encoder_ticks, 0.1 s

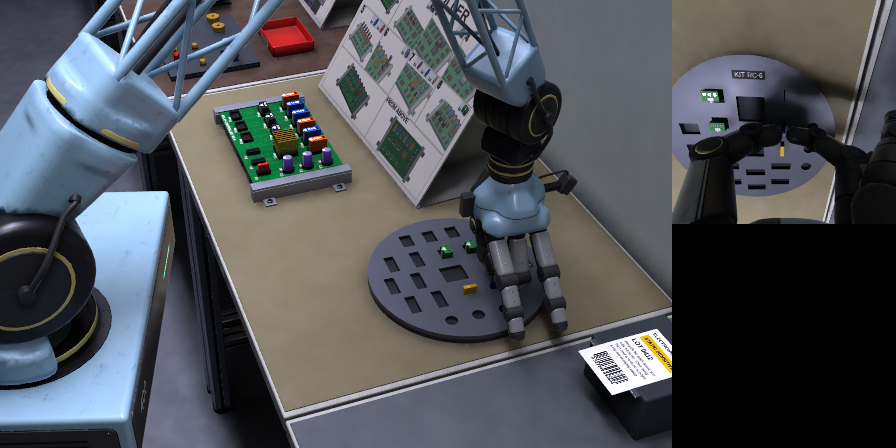R joints -27 43 5 109 -11 29 115, 605 310 36, 1 -4 -100, 25 -97 4, 4, tips 0 -14 157, 30 125 156, 0 13 160, -30 124 157. Torso joints 581. Camera 346 -684 919, 2 79 -62, 100 -3 0
1743,2537,2102,3283,1926,2384,3358,4,0,-14,157,30,125,156,0,13,160,-30,124,157,581

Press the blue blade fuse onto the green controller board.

1742,2544,2099,3283,1926,2375,3358,4,0,-14,157,30,125,156,0,13,160,-30,124,157,581
